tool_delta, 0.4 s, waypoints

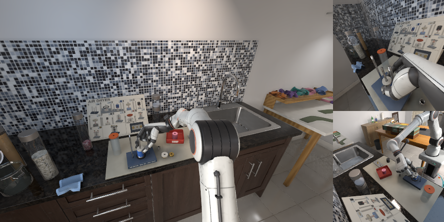R -141 537 590, -48 69 -54, -74 0 67, 19, tips 22 39 177, 22 96 178, 9 64 90, -14 60 80, -31 59 72. Camera 618, 0 46 89, 100 0 0

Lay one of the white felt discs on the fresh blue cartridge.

R500500500500500500508t500493500i500507500m500499506r500500505l500500504
